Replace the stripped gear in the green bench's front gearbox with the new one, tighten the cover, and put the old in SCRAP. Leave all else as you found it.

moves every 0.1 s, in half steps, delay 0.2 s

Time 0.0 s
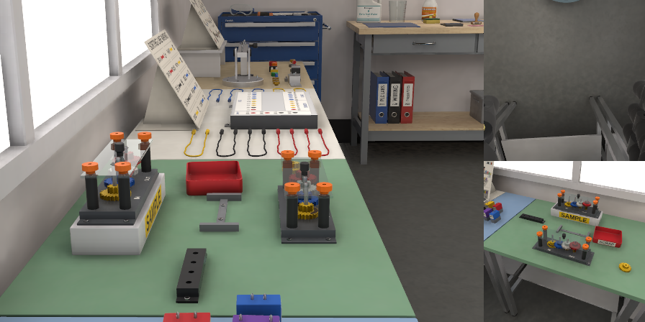C516 R666578524500600500486500401152t500408676i530590678m500590678r470590678e749429532

hold
R500494500
R500482500e500482500
R500466500e498466501
R500452500e500454500
R500446500e506452499
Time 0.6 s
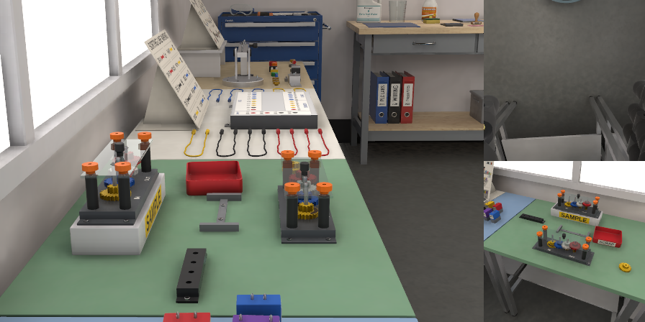C516 R666576524500600500486500401152t500408676i530590678m500590678r470590678e750428532

R500448500e503454498
R500456500e500456500
R500458500e498456501
R500456500e498456501
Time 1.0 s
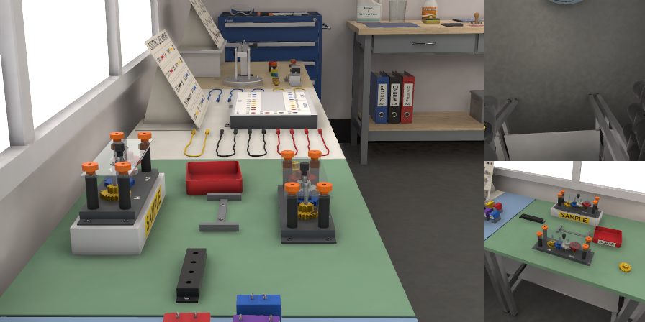C516 R666565524500600500486500401152t500408676i530590678m500590678r470590678e750418532

R500460500e498458501
R500472500e492464502
hold
hold
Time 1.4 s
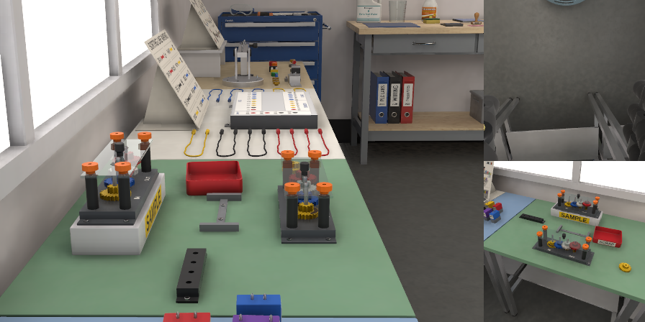C516 R666556524500600500486500401152t500408676i530590678m500590678r470590678e750409532

hold
hold
hold
hold
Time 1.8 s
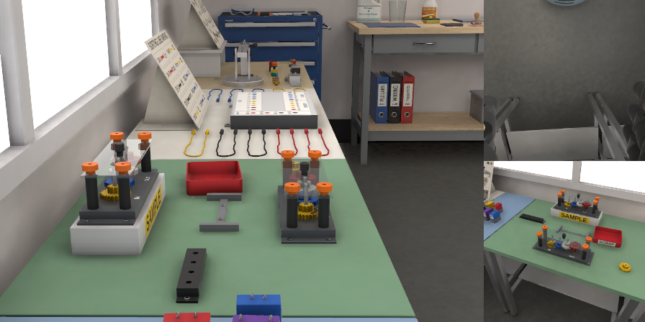C516 R666556524500600500486500401152t500408676i530590678m500590678r470590678e749407532

B504500499
B510500499
B518500498
B525500496
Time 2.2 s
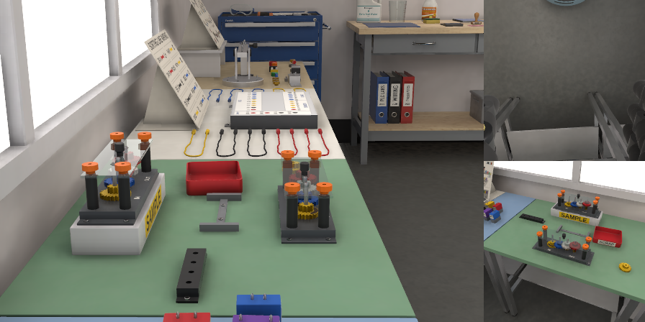C516 R665555524500600500486500401152t500408676i530590678m500590678r470590678e749407532

B532500495
B539500494
B545500494
B551500493
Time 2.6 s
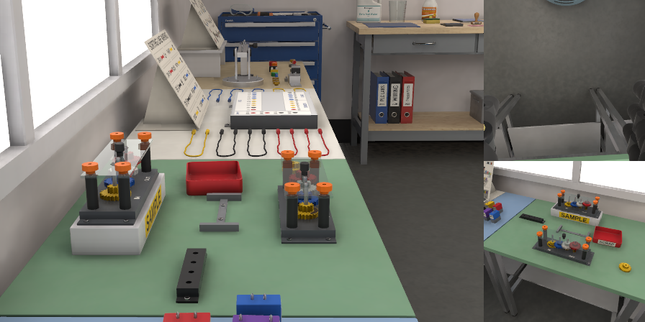C516 R656555527500600500485500401152t500408676i530590678m500590678r470590678e740407534

B556500492
B561499491
B565499490
B569499491
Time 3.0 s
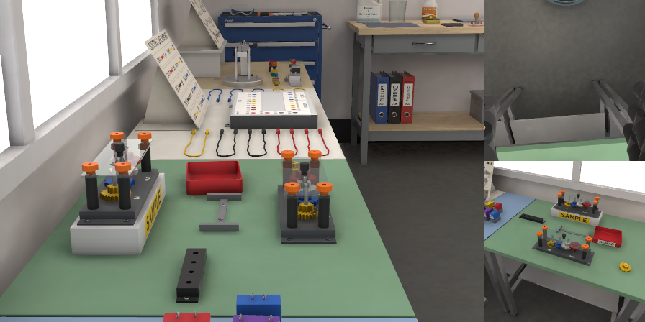C516 R636555533500600500483500401152t500408676i530590678m500590678r470590678e720407539

B572499491
B574499490
B575499490
B576499490
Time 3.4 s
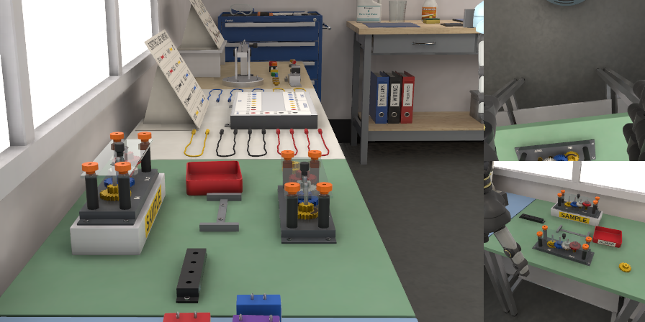C516 R605555545500600500479500402152t500408676i530590678m500590678r470590678e693407547

B576499490
B576499490
B574499490
B572499491
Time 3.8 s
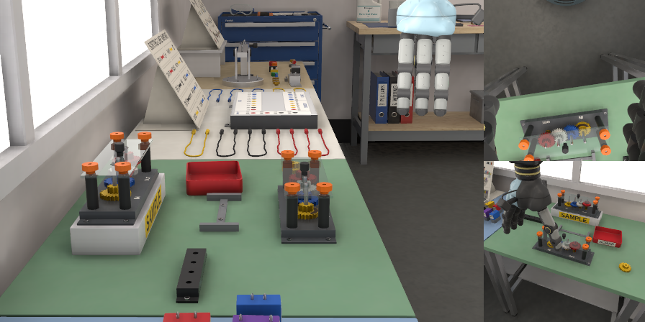C516 R576556556500600500476500403152t500408676i530590678m500590678r470590678e663407555

B570500491
B566500492
B562500491
B557499491
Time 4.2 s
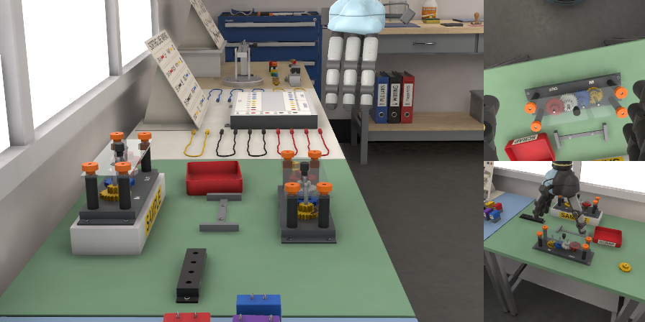C516 R548555568500600500474500403152t500408676i530590678m500590678r470590678e635407565

B552499492
B546500494
B541500496
B534500495
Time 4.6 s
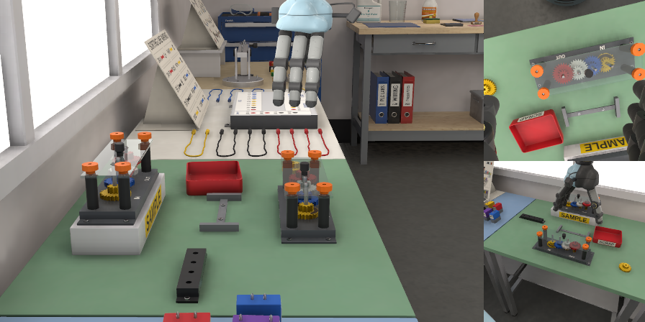C516 R526556578500600500471500404152t500408676i530590678m500590678r470590678e613407573

B527500495
B519500497
B512500498
hold
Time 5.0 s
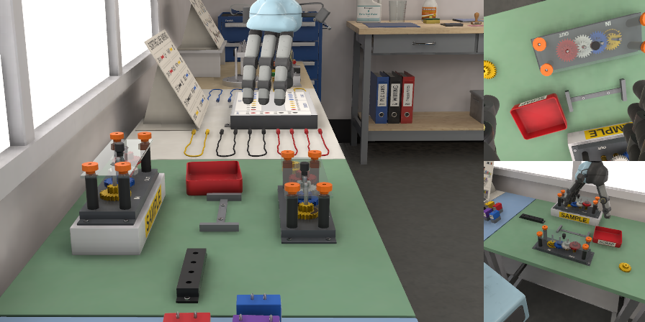C516 R514556584500600500470500404152t500408676i530590678m500590678r470590678e599407578

hold
hold
hold
hold
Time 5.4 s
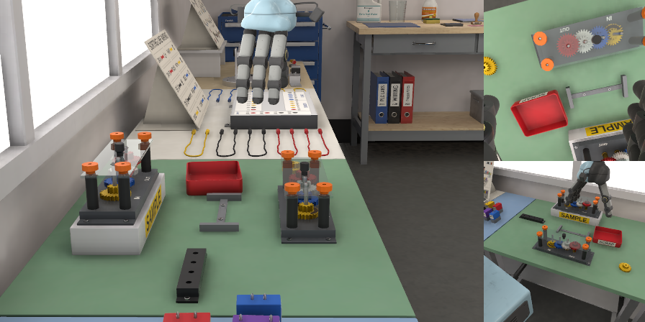C516 R512555585500600500470500405152t500408676i530590678m500590678r470590678e596407579

Ri500502499r500502499
Ri500511495r500511495
Ri500517491r500517491
Ri500523487r500523487
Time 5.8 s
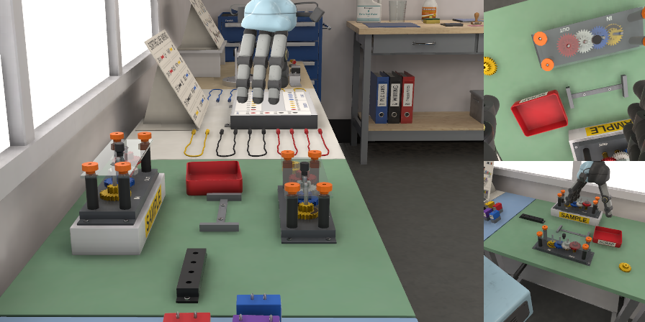C516 R512555585500600500470500405152t500408676i530591678m500590678r470591678e596407579

Ri500521487r500521487
Ri500518487r500518487
hold
hold
